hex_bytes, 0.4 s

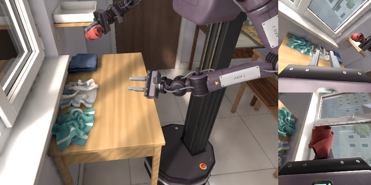R -244 408 961, -63 20 -75, -14 -98 -15, 10. L -30 538 712, -92 21 34, 15 -61 78, 31. Base. Camera 1577, 0 64 77, 100 0 0

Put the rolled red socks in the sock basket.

6A18F576F87273C823F348BE7FE82C8037D9B94BBA800800800
